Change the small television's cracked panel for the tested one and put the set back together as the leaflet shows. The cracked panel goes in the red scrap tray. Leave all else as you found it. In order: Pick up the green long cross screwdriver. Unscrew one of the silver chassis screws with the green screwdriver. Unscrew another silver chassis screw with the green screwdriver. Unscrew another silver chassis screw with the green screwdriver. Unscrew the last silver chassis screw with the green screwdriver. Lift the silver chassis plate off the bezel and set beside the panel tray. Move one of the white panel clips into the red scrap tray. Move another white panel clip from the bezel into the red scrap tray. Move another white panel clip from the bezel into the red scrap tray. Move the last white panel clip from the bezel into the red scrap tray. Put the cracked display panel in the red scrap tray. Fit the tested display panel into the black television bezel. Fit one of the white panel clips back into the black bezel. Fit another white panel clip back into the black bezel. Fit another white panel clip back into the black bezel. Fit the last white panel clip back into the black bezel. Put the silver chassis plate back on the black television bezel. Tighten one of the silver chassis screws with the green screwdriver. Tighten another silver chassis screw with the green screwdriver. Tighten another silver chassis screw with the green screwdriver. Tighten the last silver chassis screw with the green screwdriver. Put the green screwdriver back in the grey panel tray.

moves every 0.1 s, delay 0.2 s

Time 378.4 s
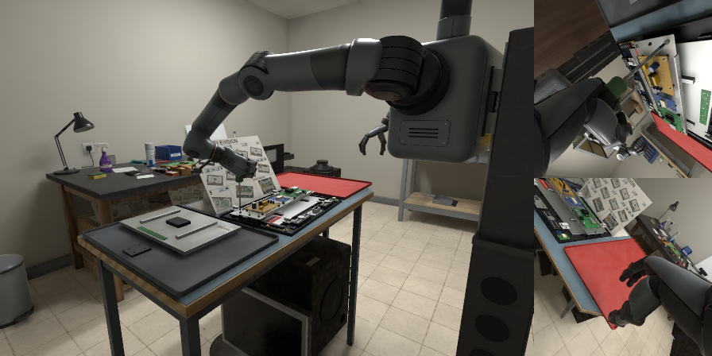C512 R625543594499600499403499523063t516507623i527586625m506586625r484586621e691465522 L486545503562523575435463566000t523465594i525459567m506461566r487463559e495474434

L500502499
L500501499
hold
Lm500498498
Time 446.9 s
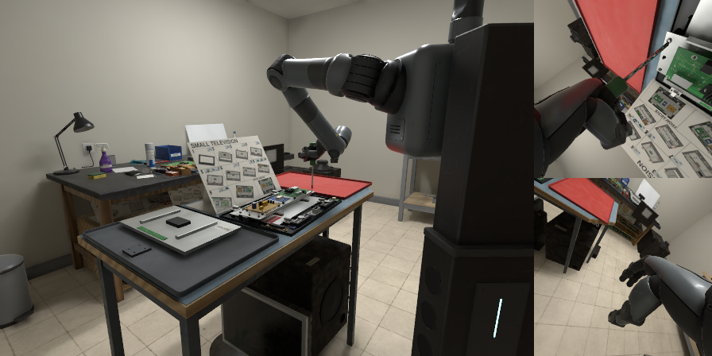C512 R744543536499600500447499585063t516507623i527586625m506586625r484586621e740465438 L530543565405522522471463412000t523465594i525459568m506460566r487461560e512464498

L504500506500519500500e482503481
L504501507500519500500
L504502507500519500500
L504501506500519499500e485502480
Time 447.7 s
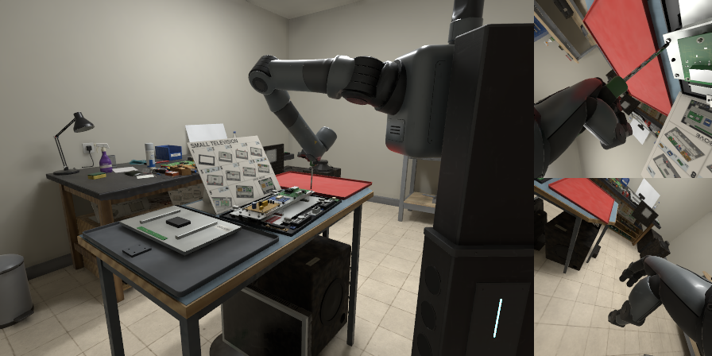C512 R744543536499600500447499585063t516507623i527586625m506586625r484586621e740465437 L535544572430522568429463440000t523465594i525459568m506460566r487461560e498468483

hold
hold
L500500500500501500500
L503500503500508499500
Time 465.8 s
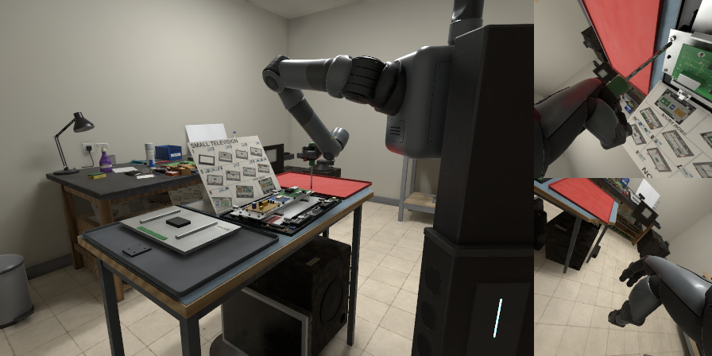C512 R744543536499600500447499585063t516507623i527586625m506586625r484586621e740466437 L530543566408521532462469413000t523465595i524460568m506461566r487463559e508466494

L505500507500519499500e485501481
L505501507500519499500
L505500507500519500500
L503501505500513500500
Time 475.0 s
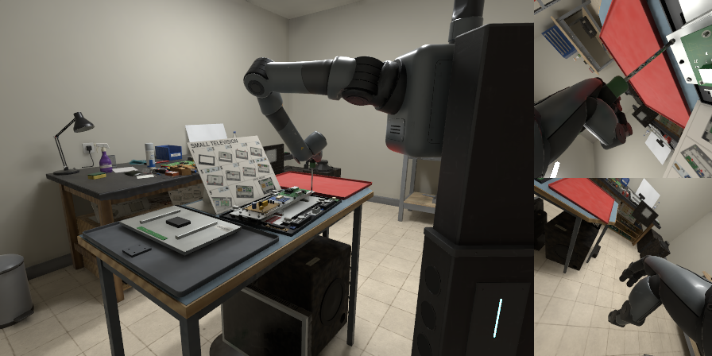C512 R744543536499600500447499585063t516507623i527586625m506586625r484586621e740464438 L537545574443521579419471449000t523465595i524459568m506460566r487461560e495471478

hold
hold
hold
L496500497499492500500
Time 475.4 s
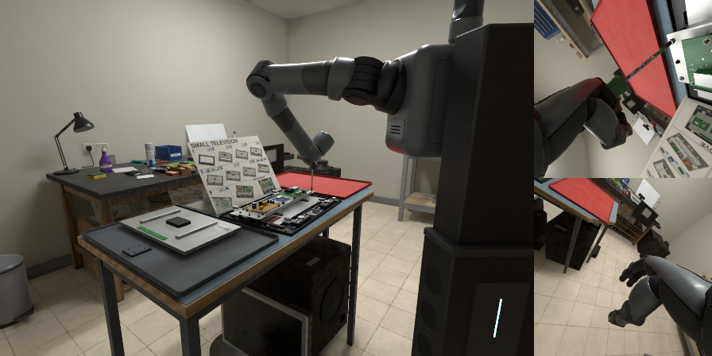C512 R744543536499600500447499585063t516507623i527586625m506586625r484586621e740465438 L535545573432521571427471438000t523465595i524459568m506460566r487461560e497472481

L494500495499484500500
L494500494500481501500
L495500493500481501500m500499498r500502498
L495501492500481500500m500498497r500503497
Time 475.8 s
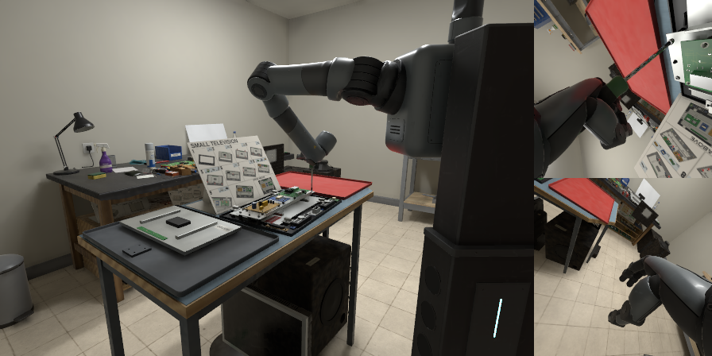C512 R744543536499600500447499585063t516507623i527586625m506586625r484586621e740465438 L533545571425522562434471430000t523465595i524459568m506460566r487461560e498473483

L495501492500480500500r500504496e513506517
L495501492500480501500m500497496r500503495e514505518
L496500493500481501500r500502496
L497500493500481501500r500499497
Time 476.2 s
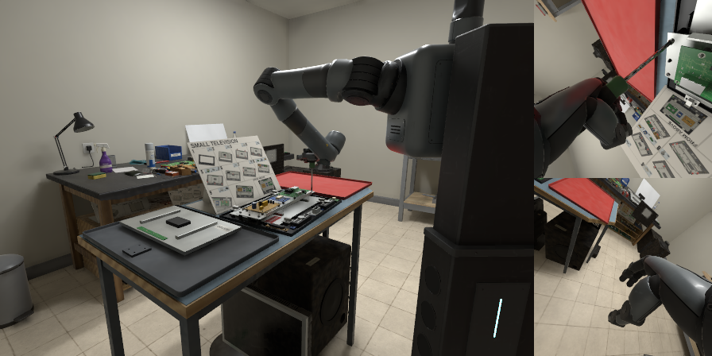C512 R744543535499600500447499585063t516507623i527586625m506586625r484586621e740465438 L531546567410522538457471414000t523465595i524459568m506461566r487464559e502476489

L498500492500480501500
L498501491500480501500
L498501492500481501500
L499501492500481500500
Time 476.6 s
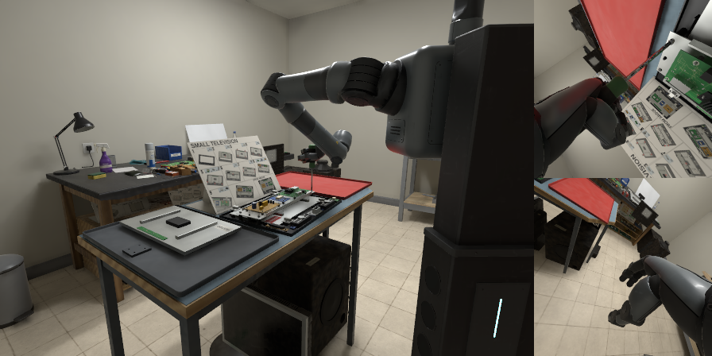C512 R744543536499600500447499585063t516507623i527586625m506586625r484586621e740465437 L529546562403522510483470406000t523465595i524460568m506460566r487465558e508479495

L500500492500481501500
L501500492500481501500e515508511
L501501492500481501500e515504511
L501501492500481500500e520488515
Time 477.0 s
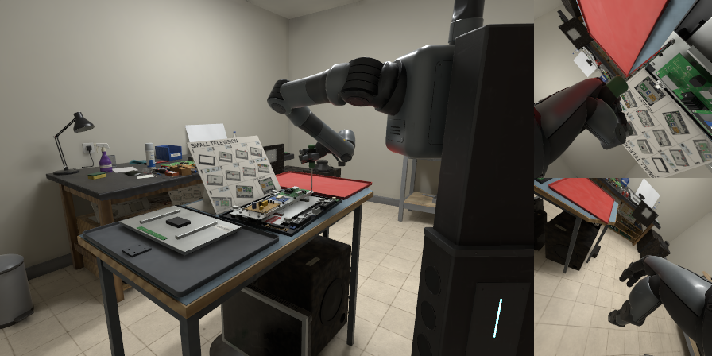C512 R744543536499600500447499585063t516507623i527586625m506586625r484586621e740465437 L529546557404522482511471405000t523465595i524460568m506460566r487465558e513484500

Re500502500 L502501491499481500500m500499499r500497502e524477518
L502500492500481501500m500498498r500495503e527477517
Re500502499 L503500493500481501500m500498496r500494503e525482514
L505500493500481500500m500498494r500494503e525486512
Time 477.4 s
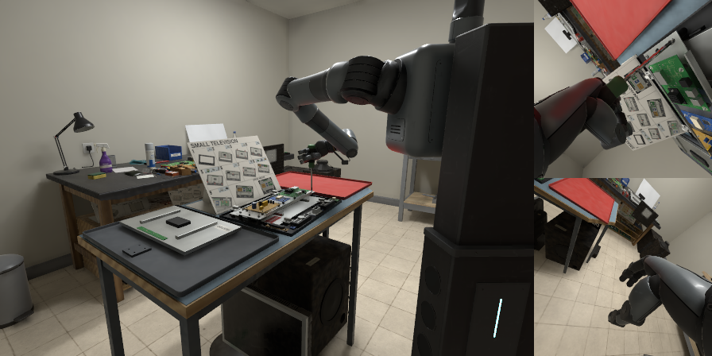C512 R744543535499600500447499585063t516507623i527586625m506586625r484586621e740465438 L530546552413522455538470412000t523465595i524460568m506460566r487465558e521480506

L506501493500481500500m500499493r500495502e523489510
Re500500500 L506501494499481500500m500500492r500495501e523492509
L507501495500481499500e522493508
Re500503499 L508501495500482499500e520495506
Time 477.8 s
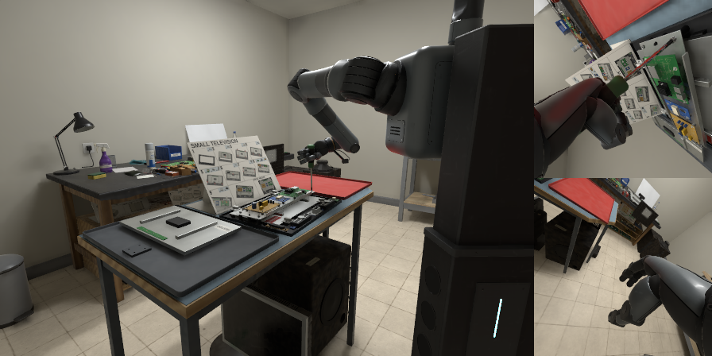C512 R744543536499600500447499585063t516507623i527586625m506586625r484586621e740465438 L532545548430521432562471427000t523465595i525459568m506459567r487462560e531473511

L508501496500482499500e520497506
Re501502499 L508501496500481499500e519499505
L508502496500481499500e520500505
L508502496500482499500e520500504
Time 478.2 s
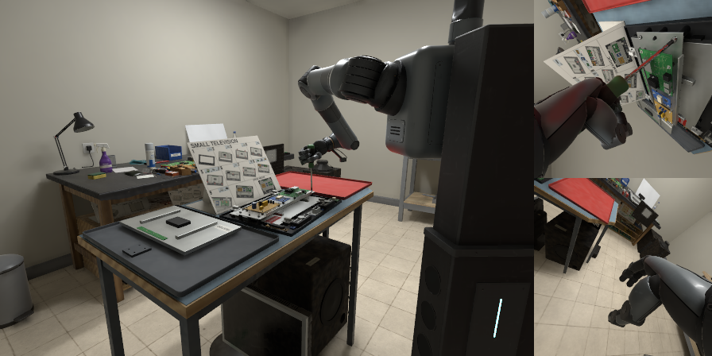C512 R744543535499600500447499585063t516507623i527586625m506586625r484586621e740465438 L536545545452521415580471447000t523465595i525459568m506460567r487461560e540471514

L508502497500482499500e521501503
L508502498500481499500e522504503
Re499499501 L508502499500481499500e524506503
L508501499499481499500e528508502
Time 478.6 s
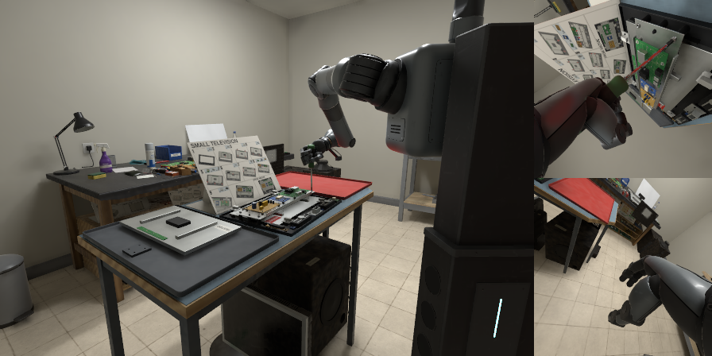C512 R744543535499600500447499585063t516507623i527586625m506586625r484586621e740466437 L541545542478521405592471473000t523465595i525459568m506460566r487461560e549471516

Re500498501 L508501499500483499500e526508501
L506501500501491499500e514504500
Le504501500
L499501501500500499500
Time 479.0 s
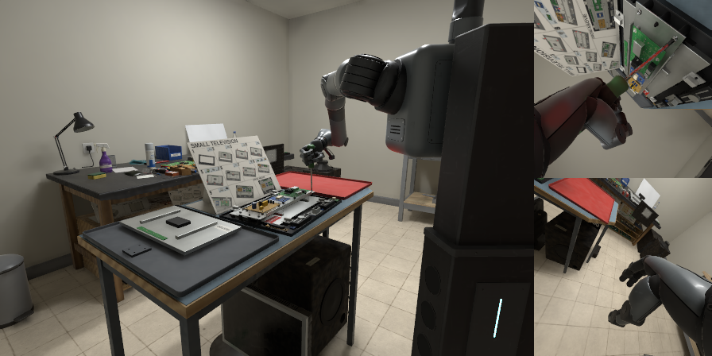C512 R744543536499600500447499585063t516507623i527586625m506586625r484586621e740465438 L546545541506521402596471500000t523465595i525459568m506460566r487461560e560473516

L499501501
hold
L499497501500502499500
L497494503499505500500
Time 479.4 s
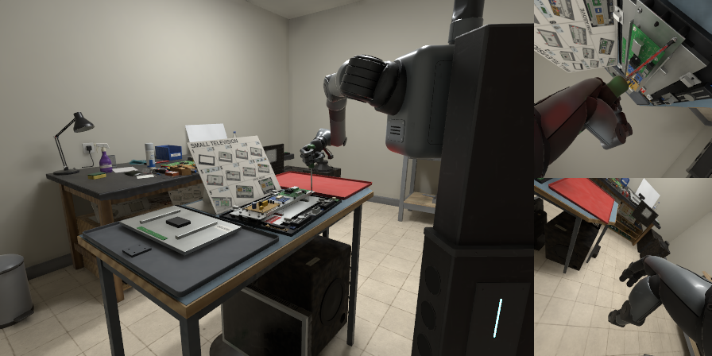C512 R744543535499600500447499585063t516507623i527586625m506586625r484586621e740465437 L546545541509522403596471502000t523465595i525459568m506460566r487461560e561474516

L494494503500511500500e497489500
L492497501500516500500e491484499
L492498501500519500500e488484499
L492500502500519499500e487486498
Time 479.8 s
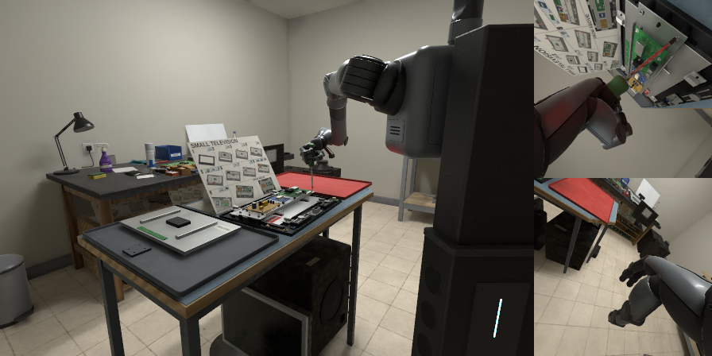C512 R744543536499600500447499585063t516507623i527586625m506586625r484586621e740466437 L545544542500521402595471494000t523465595i524459568m506460566r487460561e561471516

L492501503500519499500e492487498
L492499504501519500500
L492499504501519500500
L492500503500518500500e495487497
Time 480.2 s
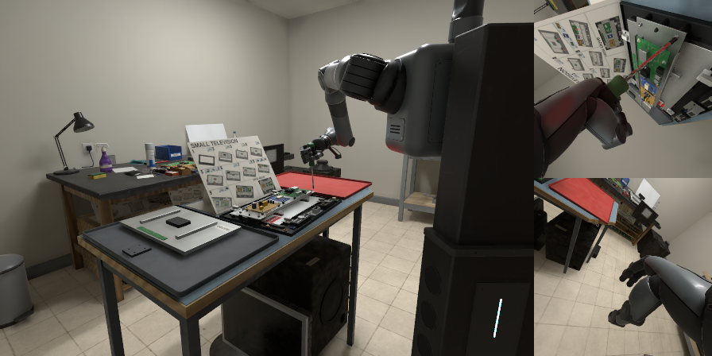C512 R744543536499600500447499585063t516507623i527586625m506586625r484586621e740465438 L540543543473521406590470468000t523465594i524459568m506460566r487460561e556465516

L492500504500518500500e490490497
L492500505500519500500e490489496
L493499506500519500500e487490496
L495499506501519500500e485491496
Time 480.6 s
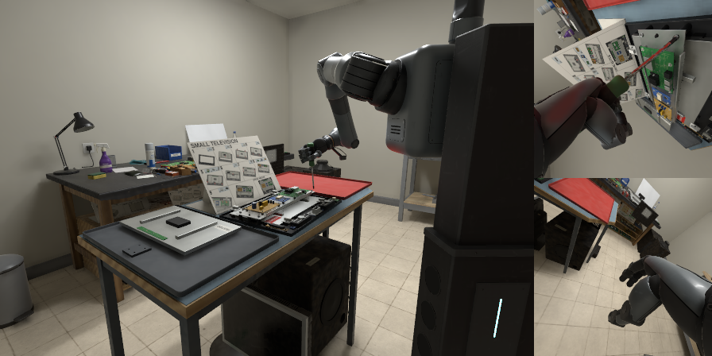C512 R744543535499600500447499585063t516507623i527586625m506586625r484586621e740465438 L536543545448521417577470444000t523465594i524459568m506461566r487460561e554460514

L496499506501519499500e483493496
L496500507500518500500e483495496
L495500507500518500500e481498496
L495500508500519500500e476500494
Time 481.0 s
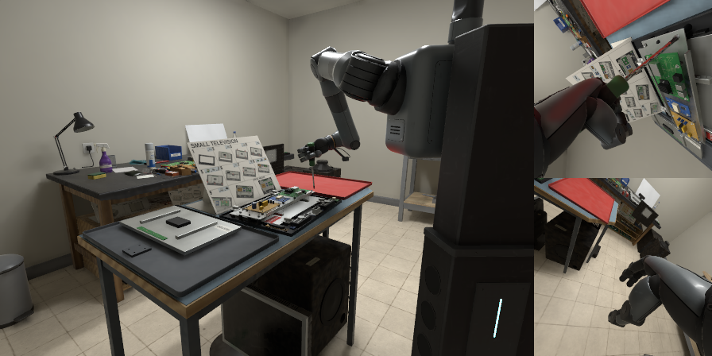C512 R744543536499600500447499585063t516507623i527586625m506586625r484586621e740465437 L532543549426521436558471424000t523465594i524459568m506461566r487460561e548456513

L496500508500519500500e477501493
L497499507500518500500e478500493
L498499507500518500500e476502492
L498500508500519500500e473505491
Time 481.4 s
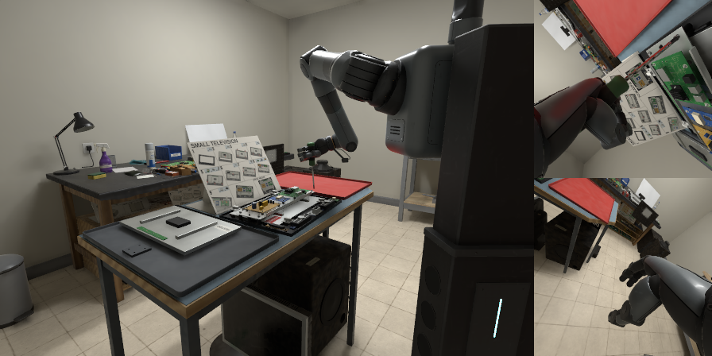C512 R744543536499600500447499585063t516507623i527586625m506586625r484586621e740466437 L530543553411521459534470411000t523465594i524459568m506461566r487460561e539456510

L498501509500519500500e471508489
L498500509500519499500e471508488
L499500508500519500500e472509487
L501500508500519500500e474510486
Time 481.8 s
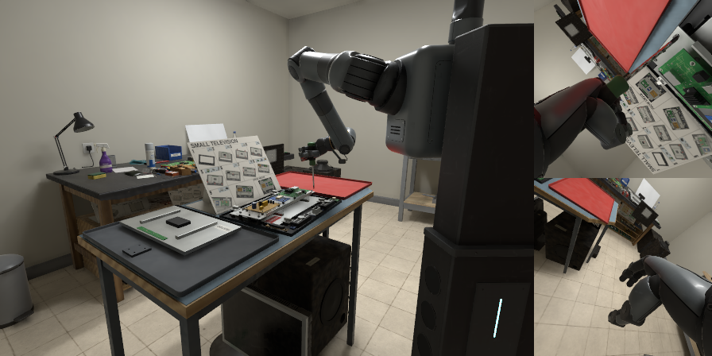C512 R744543536499600500447499585063t516507623i527586625m506586625r484586621e740465437 L529543558403521486508470405000t523465594i524459568m506461566r487460561e528458507

L502501507500519500500e474511484
L503500507500519500500e473510482
L502500507500519500500e474511480
L502501508500519500500e475511479
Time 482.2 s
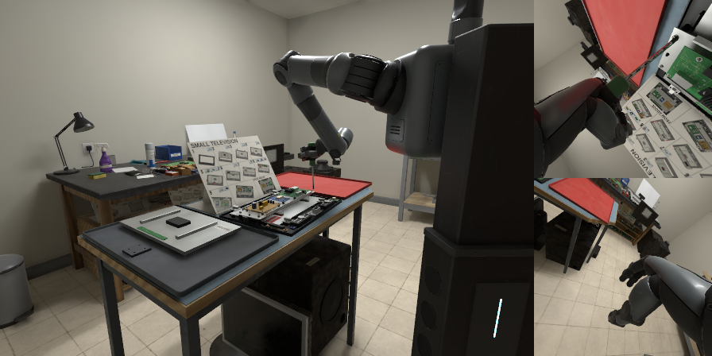C512 R744543536499600500447499585063t516507623i527586625m506586625r484586621e740465437 L529543563403521514480470407000t523465594i524459568m506461566r487459561e516462500

L503501507500519500500e476511478
L504500507500519500500e477510477
L504500507500519500500m500497499r500505497e481507478
L504500508500519500500m500496498r500506498
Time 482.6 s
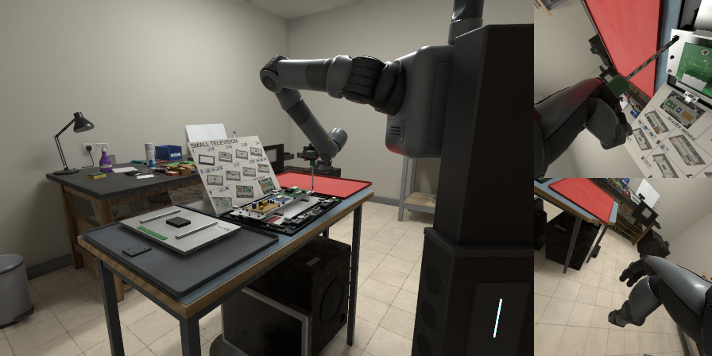C512 R744543536499600500447499585063t516507623i527586625m506586625r484586621e740465437 L531543567411521540455470416000t523465594i524459568m506461566r487459561e506466492

L505500507500519499500r500506497
L505500506500518499500r500505496
L502501504500511500500m500497496r500502496
L500501502499504500500m500498495r500498496
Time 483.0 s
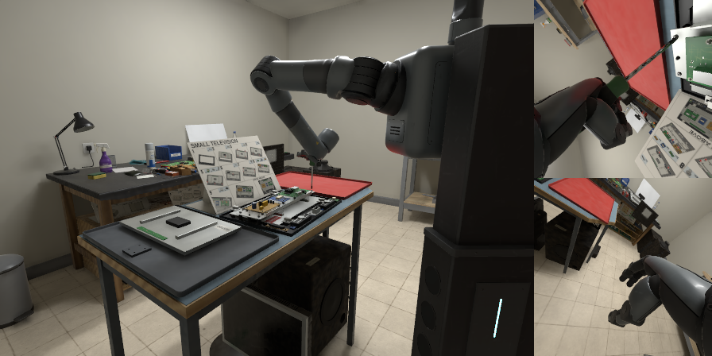C512 R744543536499600500447499585063t516507623i527586625m506586625r484586621e740466437 L534543571426521564433471432000t523465595i524459568m506460566r487464560e499468484

hold
L500500500
L500500500500501500500m500500497r500494502
L503500502500508499500m500500496
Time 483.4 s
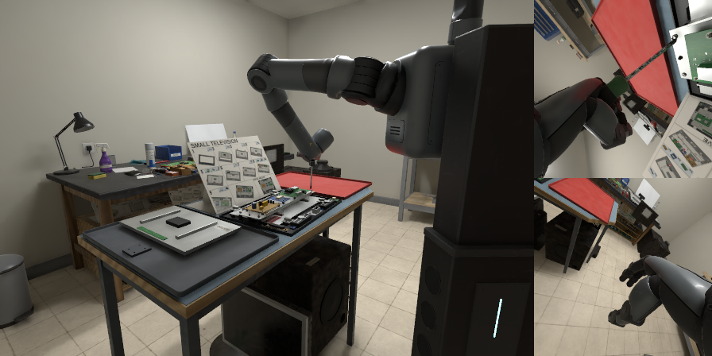C512 R744543536499600500447499585063t516507623i527586625m506586625r484586621e740466437 L535543573433521571427470439000t523465594i524460568m506460566r487465558e498467481

L505500504500515499500m500500495r500494502
L506500504500518500500m500499494r500495501
L508499504500519500500m500499493r500496500
L508499503500519500500m500499492r500498498
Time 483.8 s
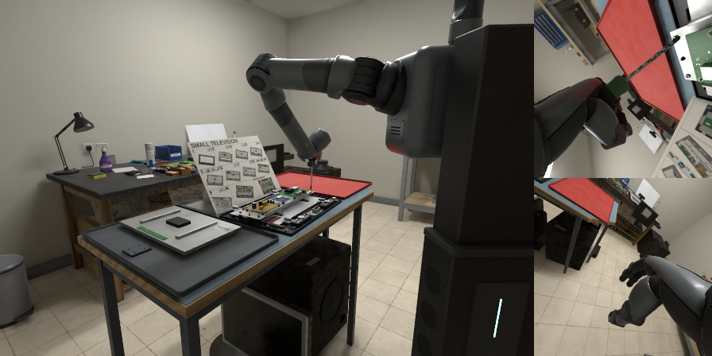C512 R744543536499600500447499585063t516507623i527586625m506586625r484586621e740466437 L537543574441521578420471448000t523465595i524460568m506460566r487462561e496467479

L508500502500520500500e496498492
L508500502500520500500e498497495
L508500501499519500500e500496497
L507499501499519500500m500499498r500503498e503491502
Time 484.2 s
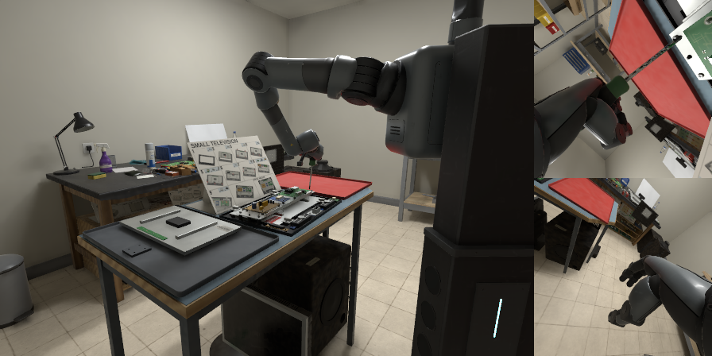C512 R744543535499600500447499585063t516507623i527586625m506586625r484586621e740465438 L542543576466520592408471473000t523465594i524460568m506460566r487461560e494467474

L507498501499518500500m500498498r500504497e507485508
L508500501499519500500m500497497r500504496
L508501500499519500500r500502496
L509500499499519500500r500500496
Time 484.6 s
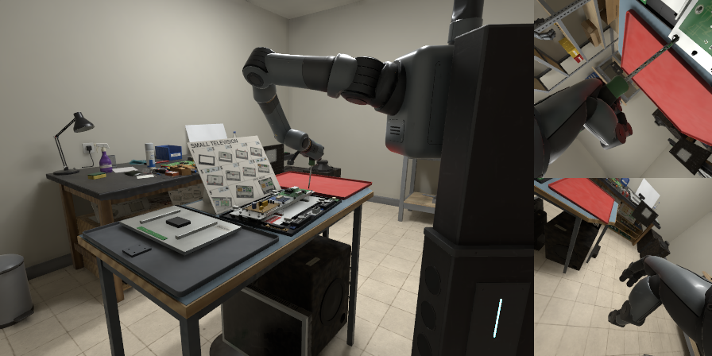C512 R744543536499600500447499585063t516507623i527586625m506586625r484586621e740465437 L546542576493520598404471499000t523465595i524460568m506460566r487463560e495463475

L509500498499519500500m500498496r500497497
L508500497499519500500
L508499497499519501500
L508499496499518501500
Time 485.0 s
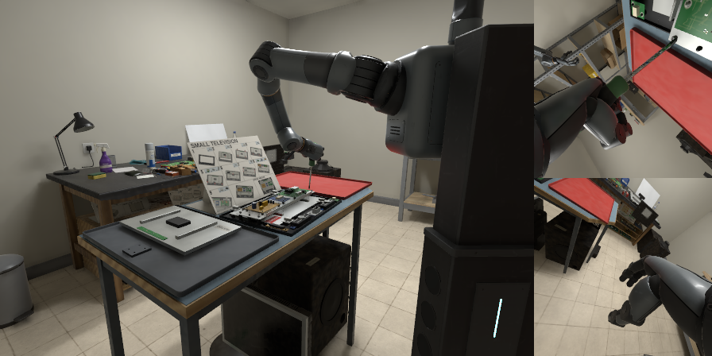C512 R744543536499600500447499585063t516507623i527586625m506586625r484586621e740465437 L551543576521520596408471527000t523465595i524460568m506460566r487464559e500458482

L509500496500518500500
L508501495500519500500m500500498r500498501
L506500494500519500500m500499497r500497501
L505500493500518500500m500499496r500496502
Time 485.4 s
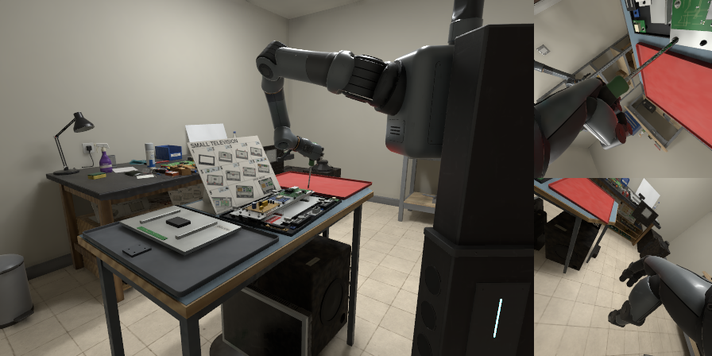C512 R744543536499600500447499585063t516507623i527586625m506586625r484586621e740465437 L555543574547521586420470551000t523465595i524460568m506460566r487464559e505458488

L506500493500518500500m500498495r500496500
L506500493500519500500m500499494
L506499493500519500500m500499493r500497498e517507517
L505499493500519500500e516507516
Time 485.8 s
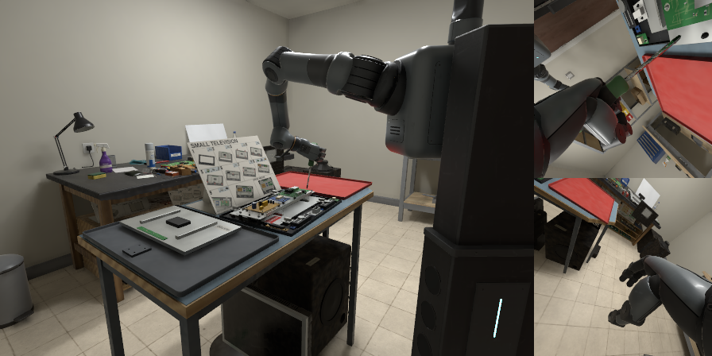C512 R744543536499600500447499585063t516507623i527586625m506586625r484586621e740465437 L559543570569521569437470572000t523465595i524459568m506460566r487462561e510460494

Re500498501 L504499492500518500500e514509514
L503500492500518500500
L502501492500519500500
L502499492500519500500
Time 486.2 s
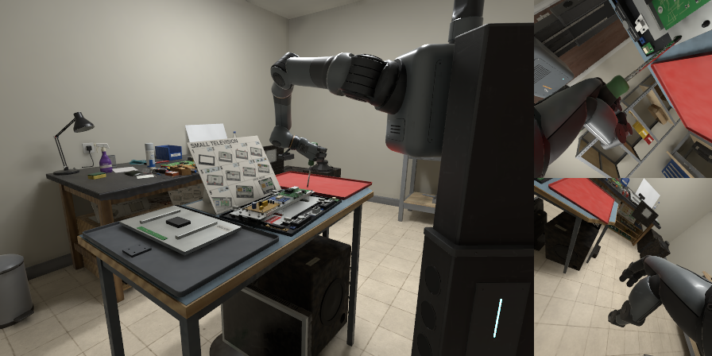C512 R744543536499600500447499585063t516507623i527586625m506586625r484586621e740465438 L562543566586521546460470587000t523465594i524459568m506460566r487461560e516463501

L501500491500519500500
L500500491500519500500
L500501491500518500500
L500501491500518501500
